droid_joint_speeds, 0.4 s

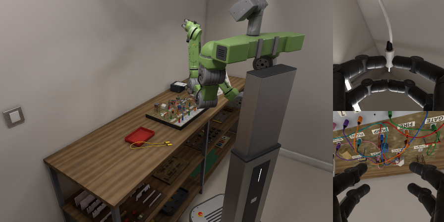R joints -26 -15 56 93 34 -122 -37, 528 -18 253, 56 12 -82, -21 98 0, 60, tips 18 -38 147, 18 38 146, -18 38 146, -18 -38 146. L joints -20 16 66 85 36 -86 -88, 601 -38 705, 86 -50 9, 44 83 34, 6, tips 19 12 130, 18 -11 130, -18 -7 129, -18 7 128. Torso joints 818. Base. Camera -771 953 921, 77 -44 -47, -50 -86 0

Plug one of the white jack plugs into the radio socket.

[-0.01, 0.00, 0.00, 0.00, 0.00, 0.00, 0.00, 0.53, 0.000, 0.000, 0.000, 0.000, 0.000, 0.000, 0.000, 0.000, 0.000, 0.000, 0.000, 0.000, 0.00, 0.00, 0.00, 0.01, 0.00, -0.01, 0.00, 1.00, 0.000, 0.000, 0.000, 0.000, 0.000, 0.000, 0.000, 0.000, 0.000, 0.000, 0.000, 0.000, 0.000, 0.075, -0.119, 0.434]
